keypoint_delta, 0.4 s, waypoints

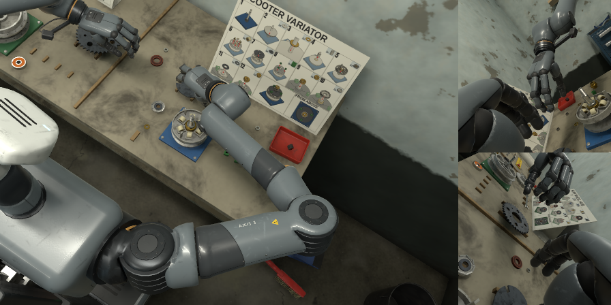R 62 954 586, 2 95 32, -69 -22 69, 78, tips 17 0 124, 28 95 125, 6 95 125, -13 40 66. L -136 920 668, 52 84 -13, -82 54 21, 31, tips 17 -23 123, 26 -70 124, 6 -71 125, -15 -71 121. Base. Camera 1106, 16 91 38, 99 -17 0

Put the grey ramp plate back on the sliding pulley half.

R491509546475507464549499518t500499500i500499500m500500500r500500500 L500500500504499499497503501t500500500i500501500m500500500r500500500
